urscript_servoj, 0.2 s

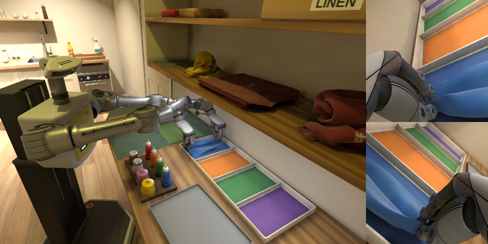R joints 101 -2 -84 48 -114 104 -62, 633 155 44, 5 -7 -100, 60 -80 9, 0, tips 18 45 134, 25 59 136, 7 58 135, -11 47 60. L joints 61 47 -42 76 79 -61 -12, 811 245 42, 7 -6 -100, -72 69 -9, 0, tips 18 -44 133, 25 -59 135, 7 -58 135, -11 -46 60. Torso joints 579. Base. Camera 605 -822 699, -1 89 -46, 100 2 2
servoj([1.7633, -0.0299, -1.4639, 0.8294, -1.9894, 1.8175, -1.0777]) # right
rq_move(255) # right
set_thumb([0.018, 0.045, 0.134]) # right
set_index([0.025, 0.059, 0.136]) # right
set_middle([0.007, 0.058, 0.135]) # right
set_ring([-0.011, 0.047, 0.060]) # right
servoj([1.0613, 0.8135, -0.7361, 1.3194, 1.3758, -1.0630, -0.2169]) # left
rq_move(255) # left
set_thumb([0.018, -0.044, 0.133]) # left
set_index([0.025, -0.059, 0.135]) # left
set_middle([0.007, -0.058, 0.135]) # left
set_ring([-0.011, -0.046, 0.060]) # left
set_torso([0.579])
set_base([0.000, 0.000, 0.0000])

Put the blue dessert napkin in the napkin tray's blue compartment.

servoj([1.7685, -0.0399, -1.4800, 0.8285, -2.0015, 1.8269, -1.0711]) # right
set_thumb([0.019, 0.060, 0.127]) # right
set_index([0.023, 0.050, 0.132]) # right
set_middle([0.006, 0.050, 0.131]) # right
set_ring([-0.011, 0.046, 0.061]) # right
servoj([1.0494, 0.8189, -0.7320, 1.3292, 1.3821, -1.0315, -0.2218]) # left
set_thumb([0.019, -0.057, 0.128]) # left
set_index([0.024, -0.053, 0.132]) # left
set_middle([0.006, -0.051, 0.131]) # left
set_ring([-0.011, -0.046, 0.061]) # left
set_torso([0.577])
